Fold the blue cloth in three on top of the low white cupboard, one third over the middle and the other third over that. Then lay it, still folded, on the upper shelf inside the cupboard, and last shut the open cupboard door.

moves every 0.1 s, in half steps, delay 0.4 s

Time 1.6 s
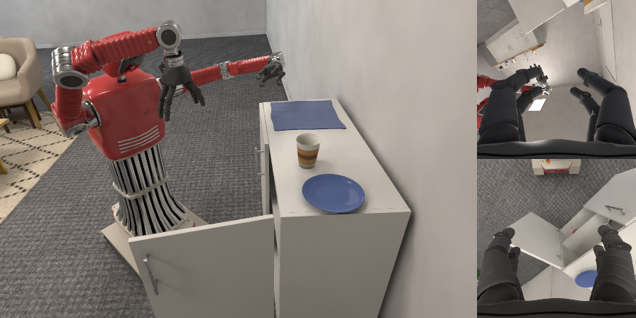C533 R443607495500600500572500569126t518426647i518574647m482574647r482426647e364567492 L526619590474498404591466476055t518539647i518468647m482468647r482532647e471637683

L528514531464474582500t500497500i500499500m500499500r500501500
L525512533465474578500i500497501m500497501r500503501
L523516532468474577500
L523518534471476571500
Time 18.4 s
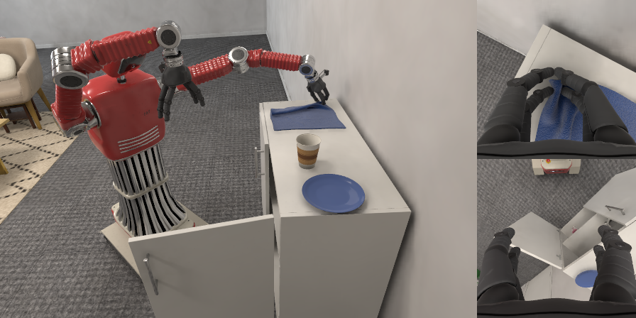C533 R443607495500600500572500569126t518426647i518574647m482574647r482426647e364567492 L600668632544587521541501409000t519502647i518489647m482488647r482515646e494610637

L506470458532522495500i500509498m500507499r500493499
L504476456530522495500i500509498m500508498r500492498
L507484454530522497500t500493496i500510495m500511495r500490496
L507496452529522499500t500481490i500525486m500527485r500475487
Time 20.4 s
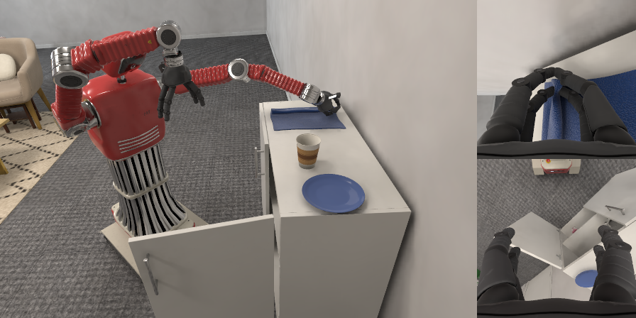C533 R443607495500600500572500569126t518426647i518574647m482574647r482426647e363567492 L607665601566555551496571430000t518501647i518493648m482494648r482511647e495614604

hold
hold
hold
hold
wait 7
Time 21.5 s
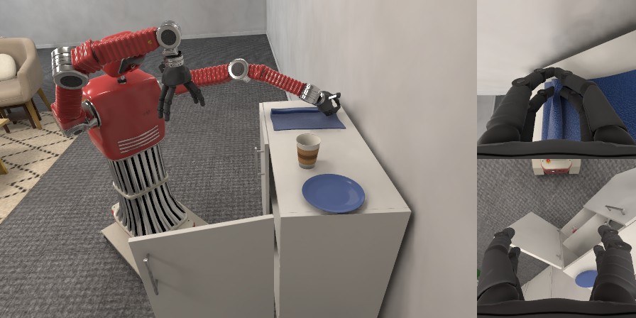C533 R443607495500600500572500569126t518426647i518574647m482574647r482426647e363567492 L607665601566555551496571429000t518501647i518493648m482494648r482511647e495614604

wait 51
L499494498t500471478i500544464m500544464r500456467
L497492493t500496493i500518487m500518487r500481488
L496490489t500521500i500482499m500481499r500516499
L495484485t500533501i500467500m500467499r500529500
L491470475i500466502m500463499r500534500
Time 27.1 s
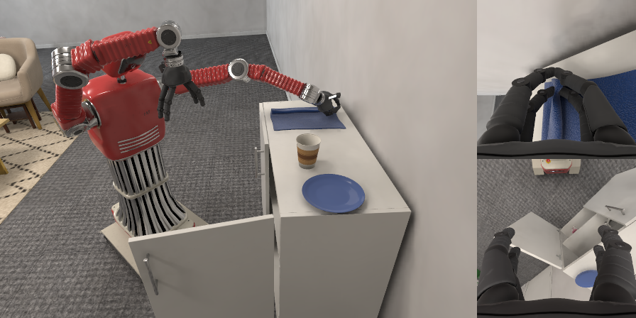C533 R443607495500600500572500569126t518426647i518574647m482574647r482426647e363567492 L607665601566555551496571430000t518501647i518493648m482494648r482511647e495614604

L487458466498500500500t500521500m500475499r500522500
L486456462489500502500m500491499r500508499
L489462467481500502500r500500501
L493468470471500501500t500502500m500502501r500498501
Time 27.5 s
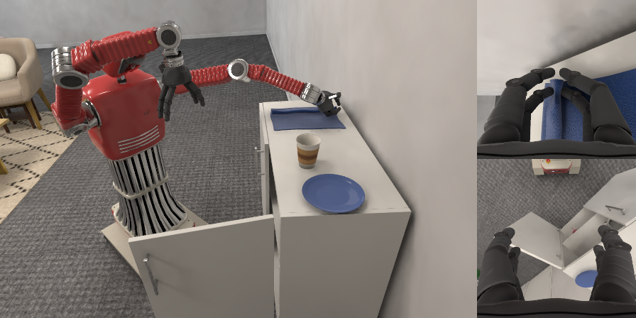C533 R443607495500600500572500569126t518426647i518574647m482574647r482426647e363567492 L606663598566555551496571430020t518519647i518483646m482482646r482520646e494613603

L495474470467500502500
L497478469462500503500r500499500
L499482469462500503500
L497492469463500501500
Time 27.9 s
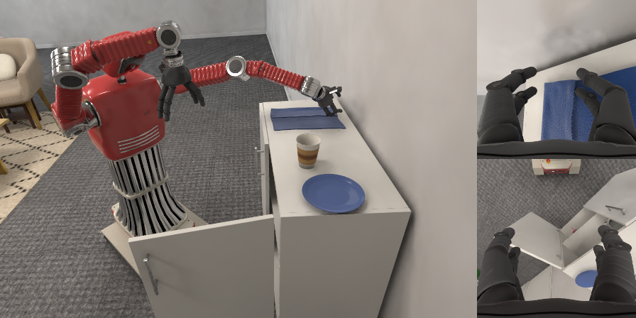C533 R443607495500600500572500569126t518426647i518574647m482574647r482426647e363567492 L604655591566559547495565425063t518539647i518461647m482459646r482541646e493609601

L498500467463500501500
L496512464462500503500
L497524462462502503500
L497532462462502503500
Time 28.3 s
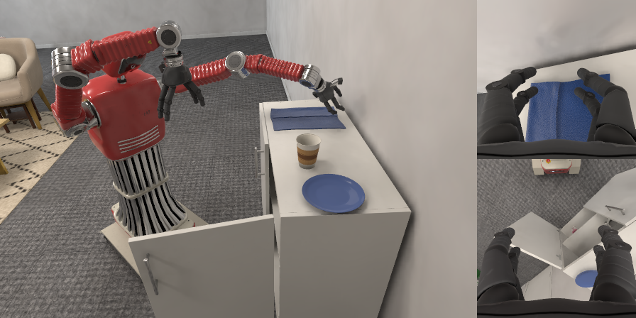C533 R443607495500600500572500569126t518426647i518574647m482574647r482426647e363567492 L604651583565570530494543410064t518540647i518460647m482460647r482540647e493606604

L496528464465500502500
L497516477479500501500
hold
hold
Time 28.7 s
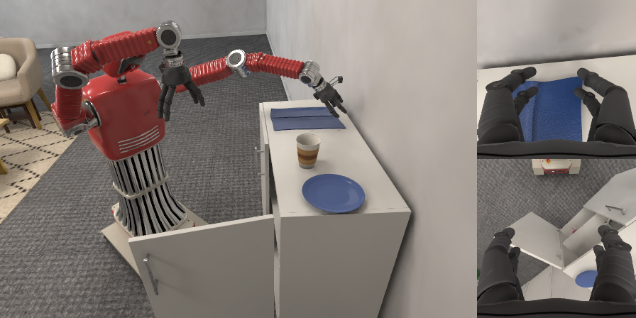C533 R443607495500600500572500569126t518426647i518574647m482574647r482426647e363567492 L603655574564577509494517402064t518540647i518460647m482460647r482540647e493606609

hold
hold
hold
L505510503499502498500t500497500i500504500m500504500r500496500
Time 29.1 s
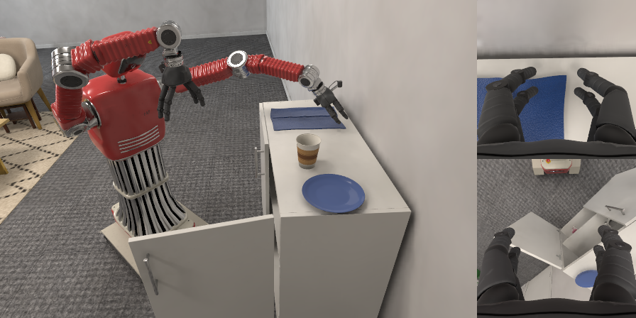C533 R443607495500600500572500569126t518426647i518574647m482574647r482426647e363567492 L603659569563578496494500400064t518540647i518460647m482460647r482540647e494608611

L512522503497506493500t500495500i500505500m500505500r500495500
L514532503499508494500t500495500i500505500m500505500r500495500
L512532503499506494500t500495500i500505500m500505500r500495500
L508526502t500495500i500505500m500505500r500495500
L503516503499502498500t500495500i500505500m500505500r500495500
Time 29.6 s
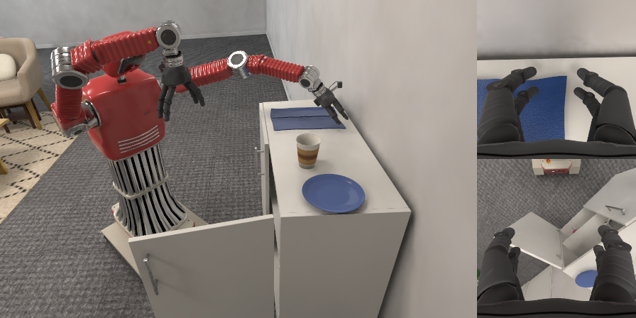C533 R443607495500600500572500569126t518426647i518574647m482574647r482426647e363567492 L603660569563577496493500400063t518540647i518461647m482461647r482539647e495609612

L501506504t500495500i500505500m500505500r500494500
Lt500494500i500505500m500505500r500494500
L501502506500500500500t500494500i500505500m500505500r500494500
L501502506t500494500i500506500m500505500r500494500
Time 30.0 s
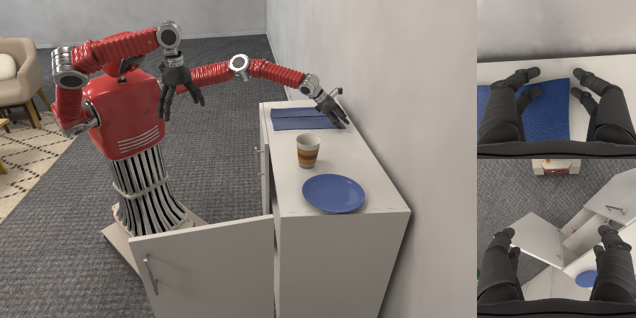C533 R443607495500600500572500569126t518426647i518574647m482574647r482426647e363567492 L606667569566575493489500401049t518532647i518467647m482467647r482533647e496612613

L501502506t500494500i500506500m500505500r500494500
L501502506t500494500i500506500m500505500r500494500
Lt500494500i500506500r500494500
L499502504t500494500i500506500m500505501r500494500
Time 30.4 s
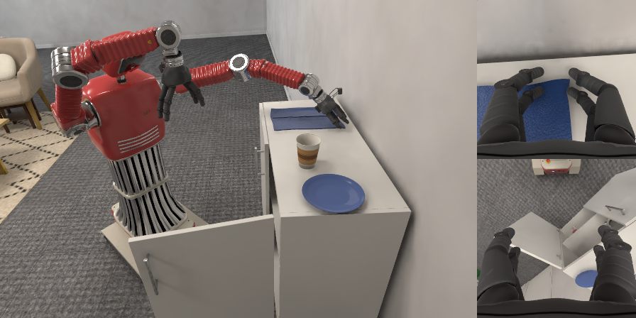C533 R443607495500600500572500569126t518426647i518574647m482574647r482426647e363567492 L606667570567574492488500401037t518525647i518473647m482471646r482526647e496613613

L499502506t500494500i500506500r500494500
L501502506t500494500i500506500m500505501r500494500
L501502506t500494500i500506500m500506500r500494500
Lt500494500i500506500m500506500r500494500
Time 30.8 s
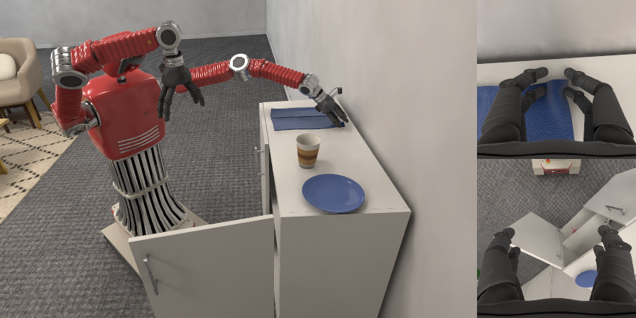C533 R443607495500600500572500569126t518426647i518574647m482574647r482426647e364567492 L607667571567574492488500401022t518518647i518480647m482475646r482520647e496613614

L499504506t500494500i500506500m500506500r500494500
L499502506t500494500i500506500m500506500r500493500
Lt500494500i500506500m500506500r500493500
L500498502t500494500i500506500m500506500r500493500
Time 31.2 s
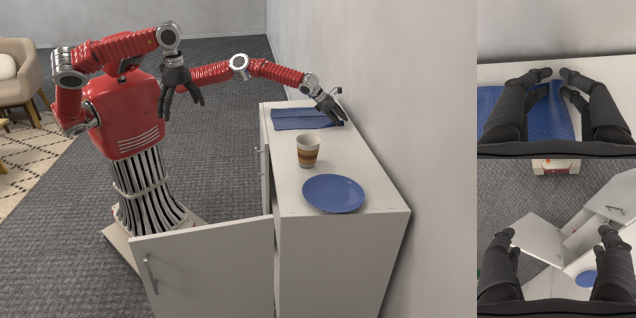C533 R443607495500600500572500569126t518426647i518574647m482574647r482426647e364567492 L607667572567574492488500401008t518511647i518487647m482480647r482513647e496612615

L500476508495498505500i500507499m500506500r500493499
L500450518490498508500i500509499m500507500
L500438535478498507500m500508499
L499444547469498509500t500492496i500510495m500509496r500490495
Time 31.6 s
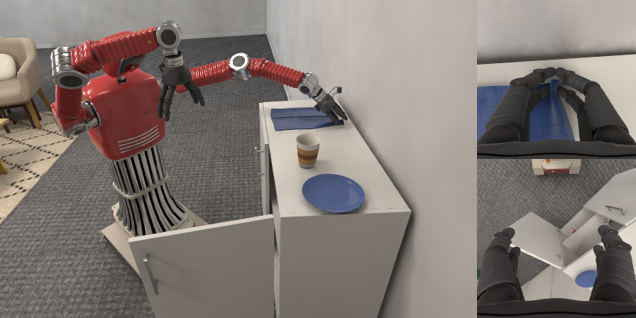C533 R443607495500600500572500569126t518426647i518574647m482574647r482426647e364567492 L607667573567574492488500401000t518505648i518491648m482485647r482507648e496612616

L500460560465498510500t500481490i500526485m500525487r500473485
L499472564463498508500t500470480i500541469m500540473r500458469
L498482567464498506500t500463471i500550455m500550460r500450455
L499492574462498505500m500549461
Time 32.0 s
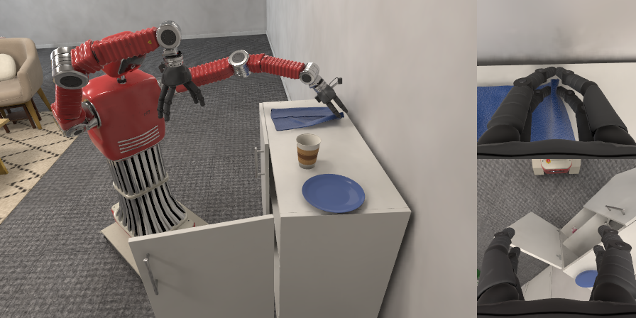C533 R443607495500600500572500569126t518426647i518574647m482574647r482426647e363567492 L607658578563576484490488401000t518505649i518493650m482486649r482507649e495610620

L499508574462498505500t500465473i500550456
L498520567464498504500t500465473
L497526555469500503500m500548462
L498528545471500501500
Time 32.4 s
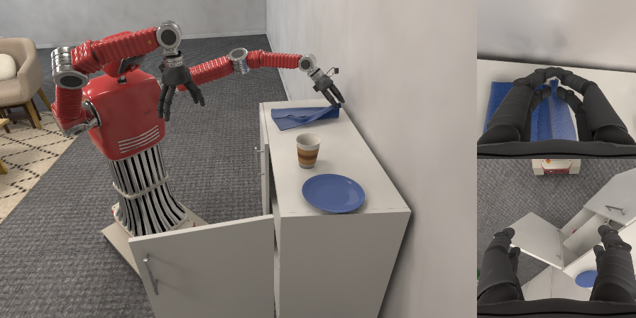C533 R443607495500600500572500569126t518426647i518574647m482574647r482426647e364567492 L607653591559573465493462408000t518502647i518493648m482488647r482505648e494611636

L498532534473500502500
L497532530475500502500m500548463
L498520518485500501500
hold
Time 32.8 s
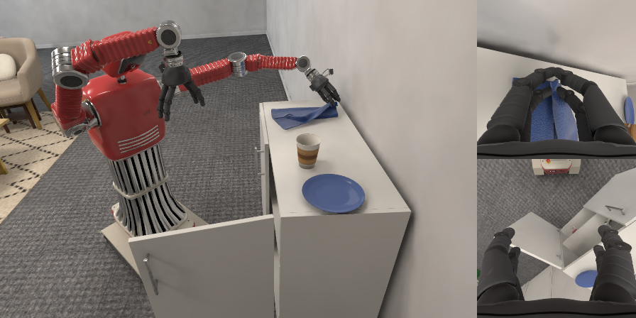C533 R443607495500600500572500569126t518426647i518574647m482574647r482426647e364567492 L607657603558564450495442419000t518501647i518493648m482488647r482505648e492619650

hold
hold
hold
hold
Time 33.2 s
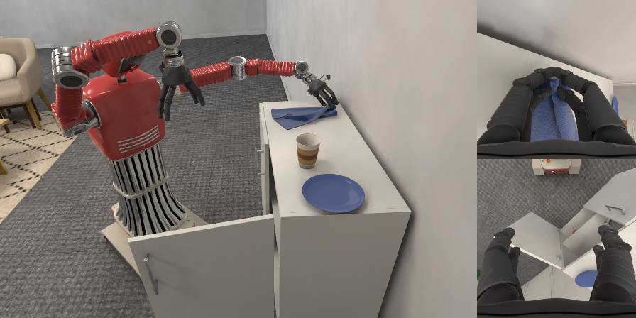C533 R443607495500600500572500569126t518426647i518574647m482574647r482426647e364567492 L606663608558556440495429429000t518501647i518493648m482488646r482505648e491626654

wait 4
L501494506
L500492510t500474481i500542467m500540473r500459467
L499490512t500502495i500511490m500512492r500490490
L499486514t500528500i500476498m500480500r500526499
L494474523t500533500i500466499m500471500r500535498
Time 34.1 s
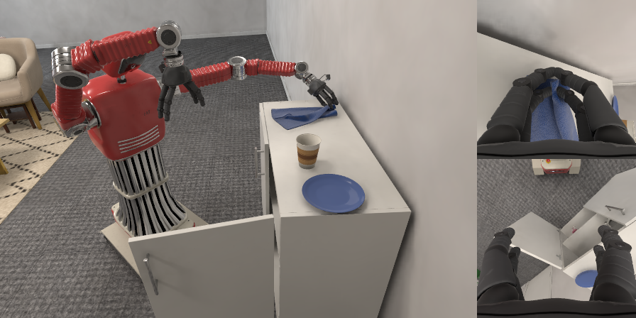C533 R443607495500600500572500569126t518426647i518574647m482574647r482426647e364567492 L606663608558556440495430429000t518501647i518493648m482488646r482505648e491626654

L489462530t500531502m500466501r500538499
L473456520504498507500m500481500r500521499
L454462502513498515500m500494500r500506500
L441470478518498521500m500501501
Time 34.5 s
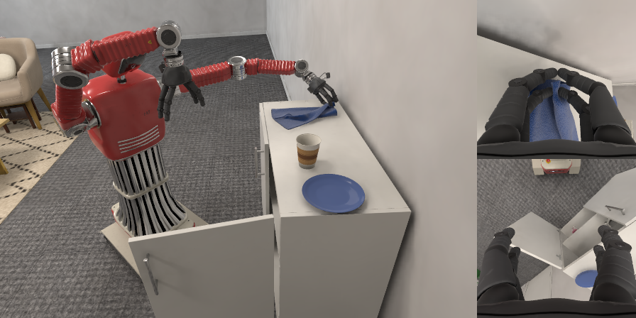C533 R443607495500600500572500569126t518426647i518574647m482574647r482426647e364567492 L606661611558556440495430429013t518516646i518487645m482483645r482514646e491625655

L433478462521496523500
L431484455525496524500
L427484454525496526500m500501500r500499500e502478492
L429486454525496526500e507476481
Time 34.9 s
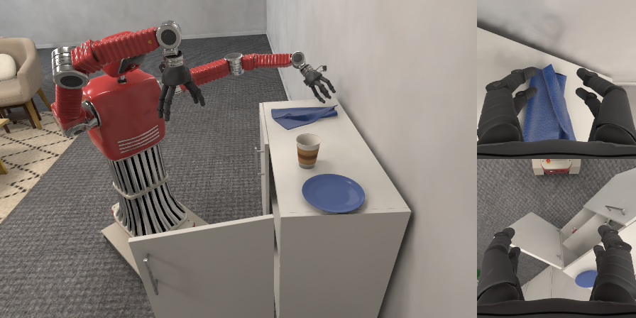C533 R443607495500600500572500569126t518426647i518574647m482574647r482426647e364567492 L599654613554564445501434425063t518539647i518461646m482458646r482542646e488622661

L431492455525496526500e508476475
L425496452525496526500e506470473
L419504450525496526500e507468469
L420510448523498526500e508474467
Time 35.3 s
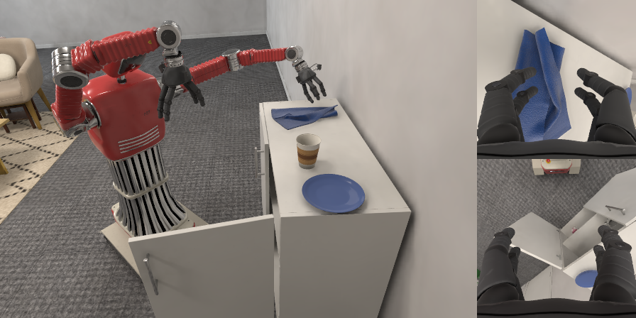C533 R443608495500600500572500569126t518426647i518574647m482574647r482426647e364567492 L584651604542581459514449415063t518540647i518460646m482460647r482541647e486617663

L418518446523498526500
L416524445523496526500
L418526448521496525500
L418528448523496526500
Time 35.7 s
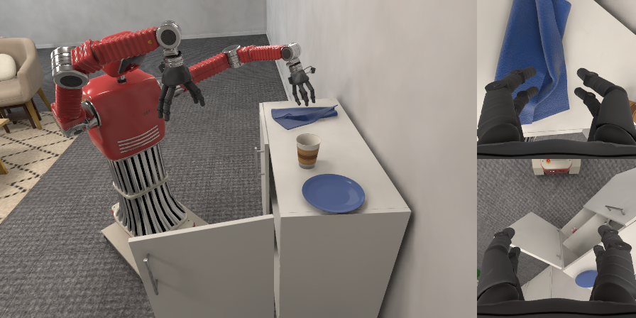C533 R443607495500600500572500569126t518426647i518574647m482574647r482426647e364567492 L570652595529592474524466409063t518540647i518460646m482460647r482540646e487611658

L423528451521498523500
L452516470513498515500
L482504490
hold
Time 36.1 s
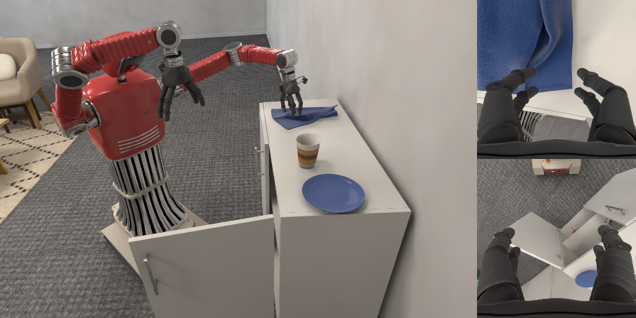C533 R443607495500600500572500569126t518426647i518574647m482574647r482426647e364567492 L549658582509599492532490406063t518540647i518460646m482460647r482540646e489606649

L500496502
L500498500t500498500i500502500m500502500r500498500
L503510497t500495500i500505500m500505500r500495500
L506522491500496500500
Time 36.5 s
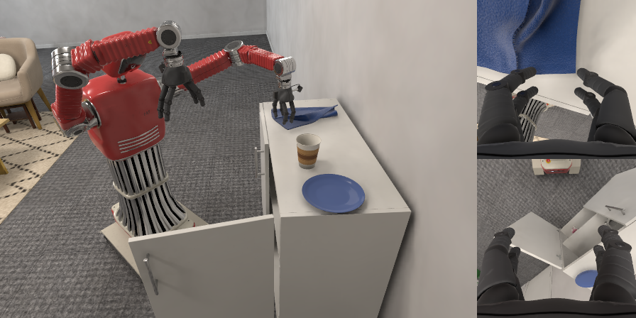C533 R443607495500600500572500569126t518426647i518574647m482574647r482426647e364567492 L541662577500600501533501406063t518540647i518460646m482460647r482540646e491603642

L509530488t500495500i500505500m500505500r500495500
L509532490498496500500t500495500i500505500m500505500r500495500
L505526495t500495500i500505500m500505500r500495500
L500516498t500495500i500505500m500505500r500495500
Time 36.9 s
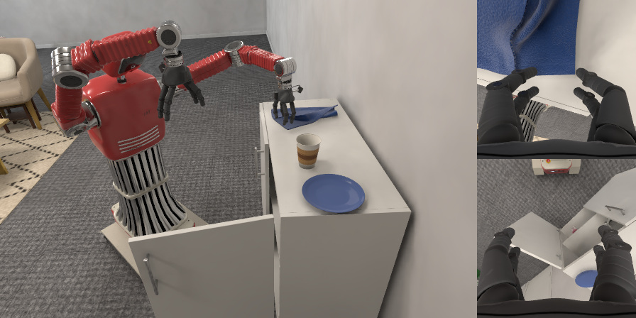C533 R443607495500600500572500569126t518426647i518574647m482574647r482426647e364567492 L542663576500600500534500406058t518537647i518463646m482463647r482538647e491604641

L498506501t500494500i500505500m500505500r500495500
L497502505t500494500m500505500r500495500
L499502506500500500500t500494500i500504501m500506500r500495500
L499502506t500494500i500504501m500505500r500495500
